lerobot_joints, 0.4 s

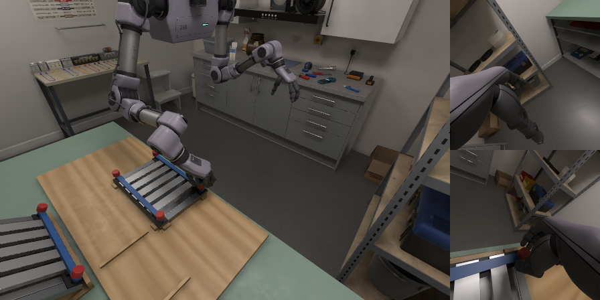R joints -1 25 98 51 -71 -47, 440 -336 70, 0 -2 -100, 67 74 -1, 31, tips 15 24 124, 23 70 125, 5 70 126, -11 40 65, -27 38 59. L joints -5 -4 131 -3 -89 -2, 410 260 214, 0 0 -100, -100 0 0, 96, tips 15 12 123, 26 -105 124, 5 -106 125, -16 -106 122, -40 -102 103. Torso joints 655. Base. Camera 870 -701 634, -53 61 -60, 75 66 2
{"right_j1.pos": -0.9, "right_j2.pos": 25.2, "right_j3.pos": 98.1, "right_j4.pos": 51.0, "right_j5.pos": -70.5, "right_j6.pos": -47.5, "right_grip.pos": 32, "right_thumb_x.pos": 15.5, "right_thumb_y.pos": 24.3, "right_thumb_z.pos": 123.9, "right_index_x.pos": 22.5, "right_index_y.pos": 69.8, "right_index_z.pos": 124.9, "right_middle_x.pos": 5.0, "right_middle_y.pos": 70.4, "right_middle_z.pos": 125.8, "right_ring_x.pos": -11.3, "right_ring_y.pos": 39.8, "right_ring_z.pos": 65.1, "right_little_x.pos": -27.1, "right_little_y.pos": 37.8, "right_little_z.pos": 58.9, "left_j1.pos": -5.0, "left_j2.pos": -3.6, "left_j3.pos": 131.1, "left_j4.pos": -2.7, "left_j5.pos": -89.1, "left_j6.pos": -2.4, "left_grip.pos": 100, "left_thumb_x.pos": 15.0, "left_thumb_y.pos": 12.0, "left_thumb_z.pos": 123.1, "left_index_x.pos": 25.9, "left_index_y.pos": -105.4, "left_index_z.pos": 124.4, "left_middle_x.pos": 5.0, "left_middle_y.pos": -106.2, "left_middle_z.pos": 125.3, "left_ring_x.pos": -16.1, "left_ring_y.pos": -106.3, "left_ring_z.pos": 121.7, "left_little_x.pos": -39.7, "left_little_y.pos": -102.0, "left_little_z.pos": 103.2, "t1.pos": 655.2, "forward.pos": 0.0, "left.pos": 0.0, "turn_left.pos": 0.0}

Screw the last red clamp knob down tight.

{"right_j1.pos": 17.7, "right_j2.pos": 21.6, "right_j3.pos": 77.1, "right_j4.pos": 57.4, "right_j5.pos": -102.8, "right_j6.pos": -98.2, "right_grip.pos": 32, "right_thumb_x.pos": 15.6, "right_thumb_y.pos": 24.6, "right_thumb_z.pos": 124.0, "right_index_x.pos": 22.4, "right_index_y.pos": 69.3, "right_index_z.pos": 124.9, "right_middle_x.pos": 5.0, "right_middle_y.pos": 70.5, "right_middle_z.pos": 125.8, "right_ring_x.pos": -11.4, "right_ring_y.pos": 39.8, "right_ring_z.pos": 65.5, "right_little_x.pos": -27.3, "right_little_y.pos": 37.7, "right_little_z.pos": 58.4, "left_j1.pos": -5.0, "left_j2.pos": -3.6, "left_j3.pos": 131.1, "left_j4.pos": -2.7, "left_j5.pos": -89.1, "left_j6.pos": -2.3, "left_grip.pos": 100, "left_thumb_x.pos": 15.0, "left_thumb_y.pos": 11.9, "left_thumb_z.pos": 123.1, "left_index_x.pos": 25.9, "left_index_y.pos": -105.4, "left_index_z.pos": 124.4, "left_middle_x.pos": 5.0, "left_middle_y.pos": -106.2, "left_middle_z.pos": 125.3, "left_ring_x.pos": -16.1, "left_ring_y.pos": -106.3, "left_ring_z.pos": 121.7, "left_little_x.pos": -39.7, "left_little_y.pos": -102.0, "left_little_z.pos": 103.2, "t1.pos": 655.2, "forward.pos": 0.0, "left.pos": 0.0, "turn_left.pos": 0.0}
